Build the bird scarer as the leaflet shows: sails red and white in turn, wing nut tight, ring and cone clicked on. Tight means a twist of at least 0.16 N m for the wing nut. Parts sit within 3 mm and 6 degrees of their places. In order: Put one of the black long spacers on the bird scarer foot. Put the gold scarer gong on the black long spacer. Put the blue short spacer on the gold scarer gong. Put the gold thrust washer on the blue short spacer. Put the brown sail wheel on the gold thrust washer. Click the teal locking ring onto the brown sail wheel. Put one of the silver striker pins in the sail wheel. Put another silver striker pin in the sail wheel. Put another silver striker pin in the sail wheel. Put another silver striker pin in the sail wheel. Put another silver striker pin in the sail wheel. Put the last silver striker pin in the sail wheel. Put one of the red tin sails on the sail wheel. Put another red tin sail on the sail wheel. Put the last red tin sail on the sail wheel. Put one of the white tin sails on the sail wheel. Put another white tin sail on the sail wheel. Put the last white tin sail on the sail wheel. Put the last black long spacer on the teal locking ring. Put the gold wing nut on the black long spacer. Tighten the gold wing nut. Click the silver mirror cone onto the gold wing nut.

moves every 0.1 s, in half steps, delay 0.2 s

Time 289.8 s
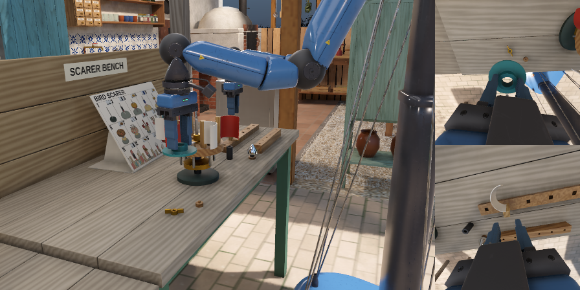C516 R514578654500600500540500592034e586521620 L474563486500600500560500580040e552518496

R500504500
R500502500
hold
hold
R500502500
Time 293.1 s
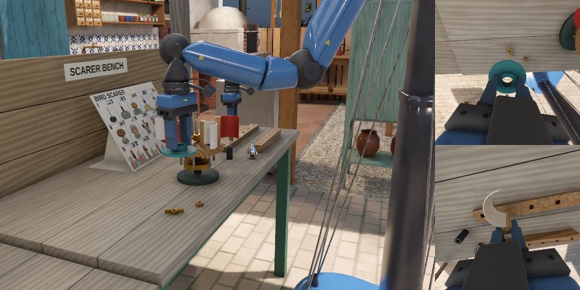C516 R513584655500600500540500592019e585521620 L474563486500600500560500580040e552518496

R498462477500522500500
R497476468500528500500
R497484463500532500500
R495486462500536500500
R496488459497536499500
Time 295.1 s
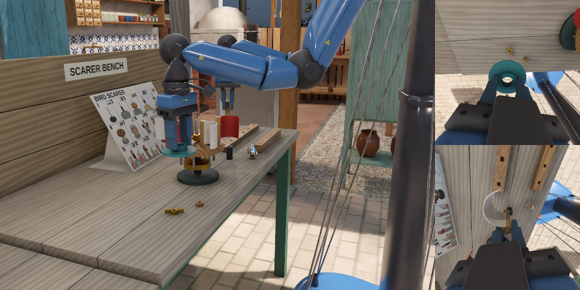C516 R506563614500600500599500490019e585522609 L474563486500600500560500580040e552518496

R487484443500536500500
R486484441500536500500
R489484442497534499500
R487484443498534501500
R485484443500534500500
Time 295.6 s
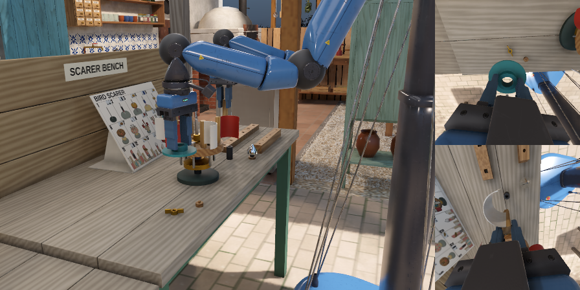C516 R503559598500600500590500456019e580520604 L474563486500600500560500580040e552518496

R480488439500528500500
R473488436500518500500
R467490431501510497500
R462492431501506497500
R466498443501504497500
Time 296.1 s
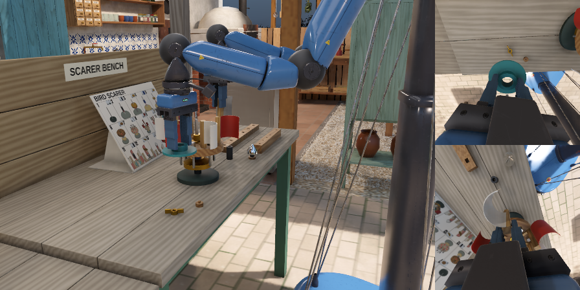C516 R497556580501600501578500437019e572516597 L474563486500600500560500580040e552518496

R474506459500504500500
R485514479
R497516495500500500500
R500510500
R500506500
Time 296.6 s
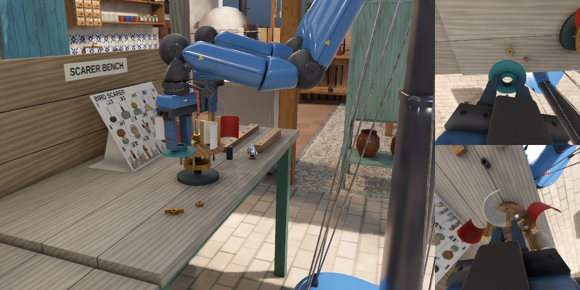C516 R491558571503600502576499435019e565512592 L474563486500600500560500580040e552518496

hold
hold
hold
R499500498
R499502498
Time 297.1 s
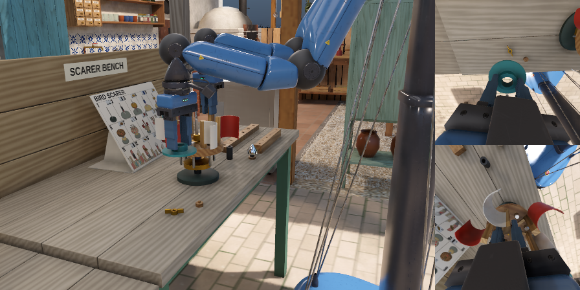C516 R491559571502600501576499435019e565512592 L474563486500600500560500580040e552518496

R499504498
R499504498
R499504498
R500506500
R500506500
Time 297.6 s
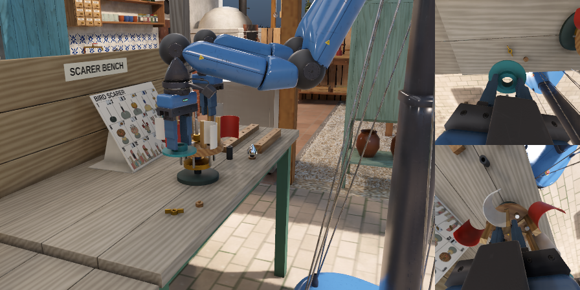C516 R490560570503600501576499435019e565511592 L474563486500600500560500580040e552518496

R500506500
R500506500
R503508501
R503508501
R500508500
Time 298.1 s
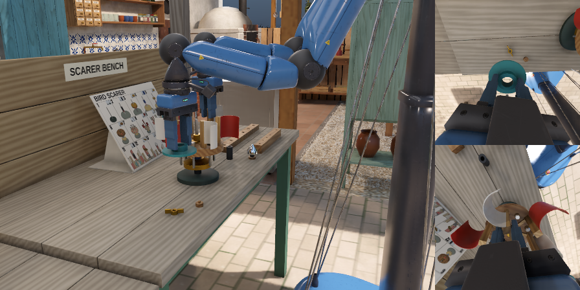C516 R490563570502600501576499435019e565511592 L474563486500600500560500580040e552518496

R500508500
R502508499
R502508499
R502506499
R503506501
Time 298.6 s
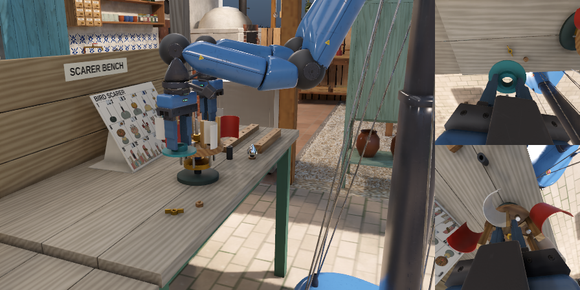C516 R490565570502600502576499435019e565512592 L474563486500600500560500580040e552518496

R501506502
R501504502
R500502500
hold
R500502500
hold
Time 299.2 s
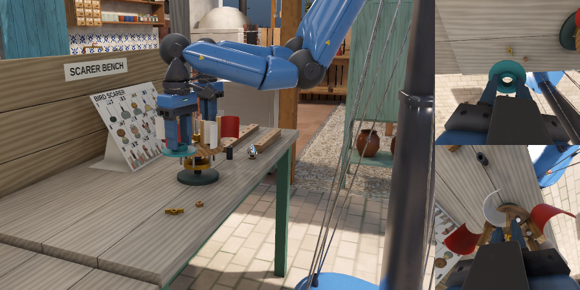C516 R490566570503600502576499435019e565512592 L474563486500600500560500580040e552518496

hold
R500502500500500500515
hold
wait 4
R500492500
R499480498
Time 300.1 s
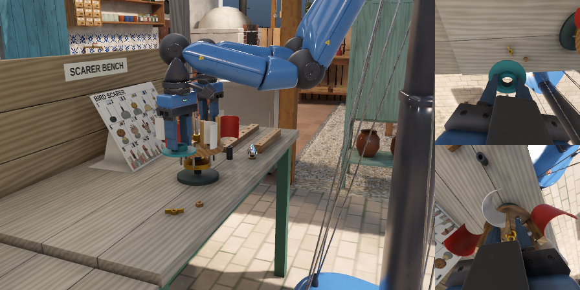C516 R490567570503600502576499435034e565512592 L474563486500600500560500580040e552518496

R499464498
R500450500
R503452508500494500500
R508466519500482500500
R515482529500472500500
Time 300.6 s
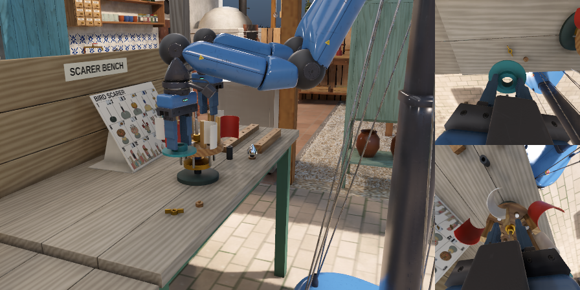C516 R490557571502600501578499437034e565511592 L474563486500600500560500580040e552518496

R516492533498466501500
R518500536498464501510
R519502535500464500500
R521502537500464500500
R521502537500464500500
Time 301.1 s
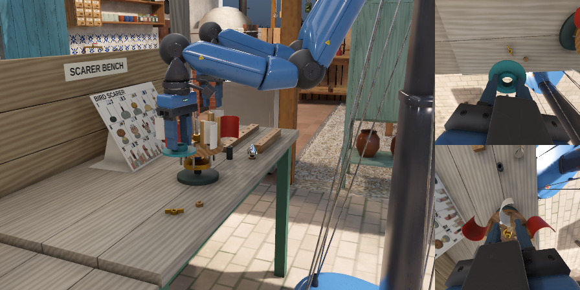C516 R495555580501600501593500464034e570515596 L474563486500600500560500580040e552518496

R519504535500464500500
R517504535498464501500
R518504534498464501500
R520504532500464500500
R520510532500464500500
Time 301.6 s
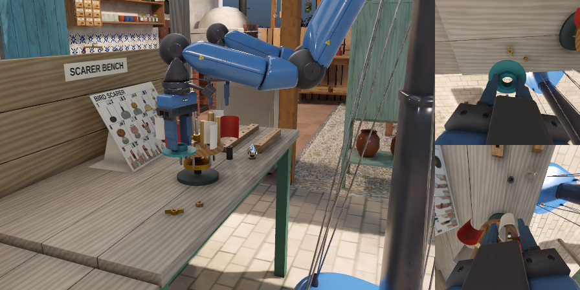C516 R500555590500600500600500499044e576518601 L474563486500600500560500580040e552518496

R517516532500464500500
R514520531500466500500
R512524528500464500500
R511528526502464499500
R511526526502464499500
